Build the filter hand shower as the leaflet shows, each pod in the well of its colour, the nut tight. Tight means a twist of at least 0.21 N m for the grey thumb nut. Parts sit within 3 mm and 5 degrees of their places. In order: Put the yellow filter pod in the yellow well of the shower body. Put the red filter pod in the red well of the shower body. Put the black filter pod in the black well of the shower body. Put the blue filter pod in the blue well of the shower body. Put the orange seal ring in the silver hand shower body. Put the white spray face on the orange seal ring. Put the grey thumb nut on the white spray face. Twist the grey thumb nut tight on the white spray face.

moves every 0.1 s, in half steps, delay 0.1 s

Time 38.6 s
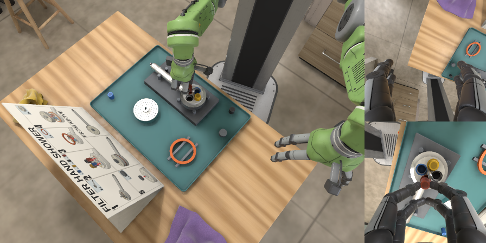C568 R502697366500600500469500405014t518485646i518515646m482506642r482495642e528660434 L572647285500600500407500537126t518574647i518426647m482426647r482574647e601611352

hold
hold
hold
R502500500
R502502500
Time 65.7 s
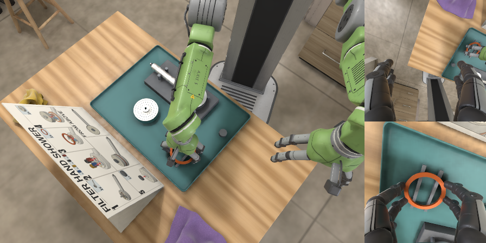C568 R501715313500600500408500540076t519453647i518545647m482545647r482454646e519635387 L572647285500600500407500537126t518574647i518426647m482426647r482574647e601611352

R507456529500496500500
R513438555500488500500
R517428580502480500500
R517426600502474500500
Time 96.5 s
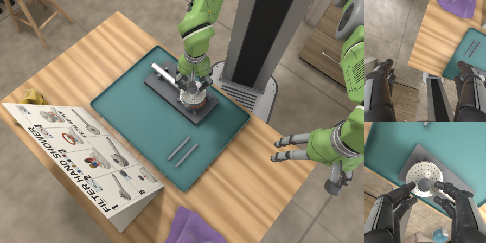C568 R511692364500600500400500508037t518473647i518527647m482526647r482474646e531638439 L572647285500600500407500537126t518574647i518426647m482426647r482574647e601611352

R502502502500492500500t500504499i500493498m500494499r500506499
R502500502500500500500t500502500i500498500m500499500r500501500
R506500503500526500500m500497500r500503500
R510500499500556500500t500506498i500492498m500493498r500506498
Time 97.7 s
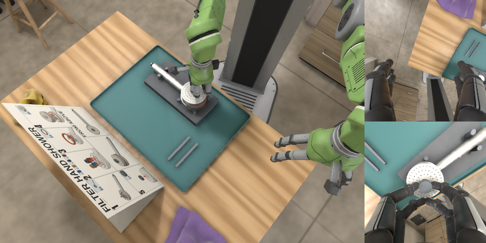C568 R515693360500600500492500600021t518482646i518519646m482506642r482494642e531647434 L572647285500600500407500537126t518574647i518426647m482426647r482574647e601611352

R495498485500620500500
R491498487500618500500
R489498491500620502500
R487500493500620502500e493508487
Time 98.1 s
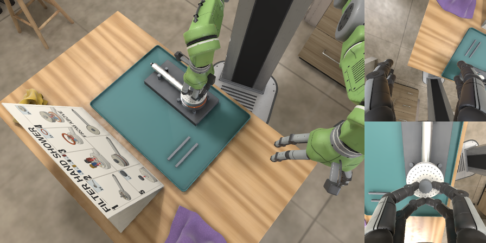C568 R513693357501600500572500570021t518482646i518519647m482506642r482494642e530652429 L572647285500600500407500537126t518574647i518426647m482426647r482574647e601611352

R484500497500618500500t500515494i500476490m500491496r500509496e493498491
R484498500500618500500e493500493
R482500502500618500500e494502497
R483500506500620500500e494500501
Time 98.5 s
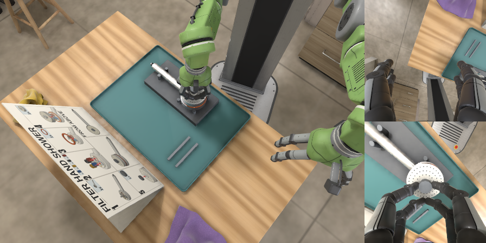C568 R510693356500600500599500490021t518482646i518519647m482506642r482494642e529653427 L572647285500600500407500537126t518574647i518426647m482426647r482574647e601611352

R485498511500620500500i500477491m500492496r500508496e495500506
R487500513500620500500e497500508
R488500517500620500500e499500510
R492500519500618502500e501502512
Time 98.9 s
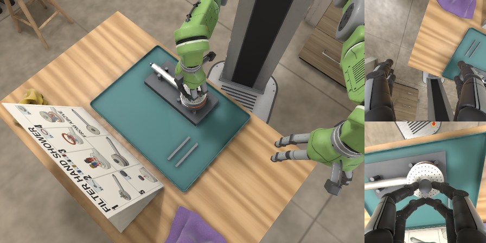C568 R507693358500600500555500417021t518482646i518519647m482506642r482494642e528653428 L572647285500600500407500537126t518574647i518426647m482426647r482574647e601611352

R496500520500620502500e503504512
R500502520500620500500e503502512
R504502520500620500500e505500515
R508500519500616500500e505504515
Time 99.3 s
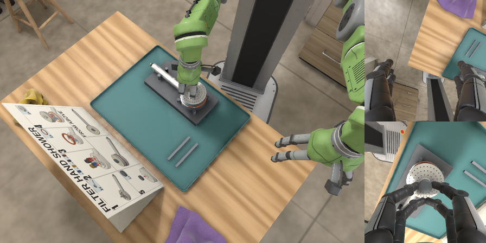C568 R507693361500600500472500404021t518482646i518519647m482506642r482494642e529653432 L572647285500600500407500537126t518574647i518426647m482426647r482574647e601611352

R509500515500598500500
R509500511500574500500t500511496i500483493m500494497r500506497
R505500509500540500500t500504499i500494498m500498499r500502499
Rt500499500i500501500m500501500r500499500
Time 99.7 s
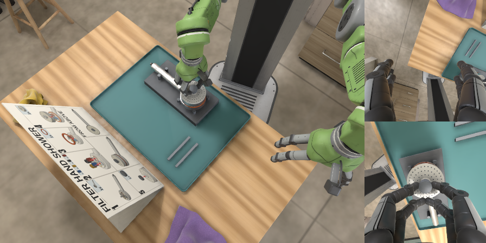C568 R508693364500600500416500446021t518482646i518519647m482506642r482494642e530655434 L572647285500600500407500537126t518574647i518426647m482426647r482574647e601611352

R500498504t500499500i500501500m500501500r500499500
Rt500498500i500501500m500502500r500498500
Rt500498500i500501500m500502500r500498500
R500500502500494500500t500494500i500505500m500508501r500492501
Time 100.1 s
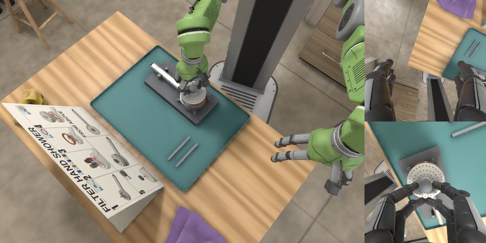C568 R509693364500600500413500451026t518480647i518522647m482508643r482492643e530656434 L572647285500600500407500537126t518574647i518426647m482426647r482574647e601611352

R498500500500474500500t500493500i500507500m500514503r500486503
R494498497500448500500t500496500i500505500m500515503r500485503
R491498493500418500500i500501500
R491498489500394500500m500507501r500494501
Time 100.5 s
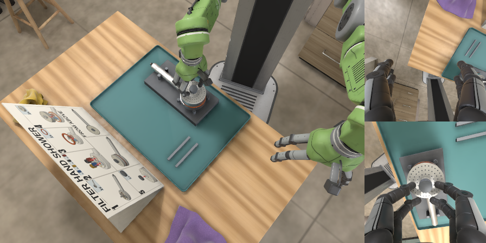C568 R508693364500600500420500440037t518474647i518527647m482517645r482483645e530655434 L572647285500600500407500537126t518574647i518426647m482426647r482574647e601611352

R493498485500384500500r500497501
R496496484500382500500m500502501r500498501
R500496482498382500500
R503498484498382500500r500499500
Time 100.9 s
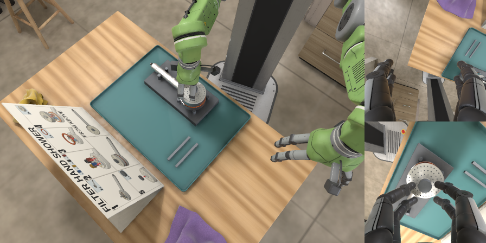C568 R506693360500600501495501400037t518474647i518527647m482526646r482475646e529650431 L572647285500600500407500537126t518574647i518426647m482426647r482574647e601611352

R507500485500382500500
R511498487500382502500
R517498492498382500500
R518498496498382500500
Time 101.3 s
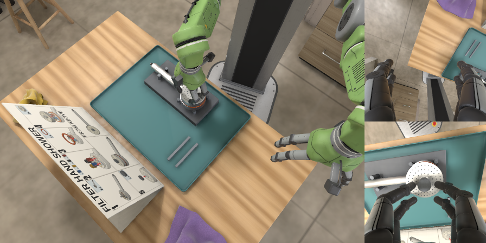C568 R507693356500600500573500431037t518474647i518527647m482526647r482474647e529646429 L572647285500600500407500537126t518574647i518426647m482426647r482574647e601611352

R518498500500382500500
R518498502500382500500
R518498506500382500500
R517498510500382500500e505500507 Le498498498
